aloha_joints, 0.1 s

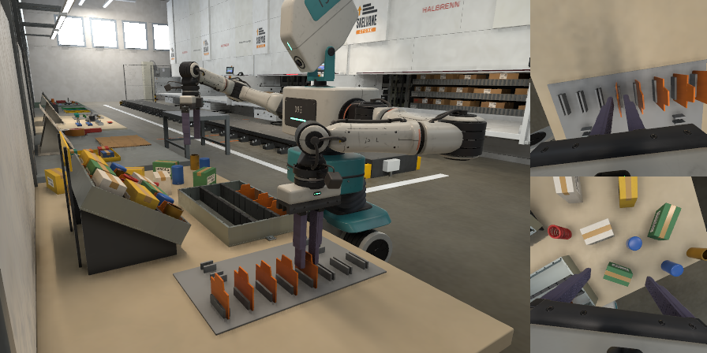R joints 119 68 -99 104 -75 105 -114, 413 -367 1037, 0 0 -100, -50 -87 0, 128. L joints 89 87 -89 110 90 -90 -60, 373 450 895, 1 0 -100, 99 11 1, 24. Torso joints 330. Base. Camera 747 1058 1259, -40 -88 -25, -91 41 1
[1.550, 1.514, -1.552, 1.918, 1.567, -1.565, -1.054, 0.19, 2.075, 1.192, -1.733, 1.807, -1.318, 1.826, -1.991, 1.00, 0.330, 0.000, 0.000, 0.000]

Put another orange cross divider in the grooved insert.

[1.550, 1.514, -1.552, 1.918, 1.567, -1.565, -1.054, 0.00, 2.074, 1.192, -1.733, 1.807, -1.318, 1.826, -1.991, 1.00, 0.330, 0.000, 0.000, 0.000]
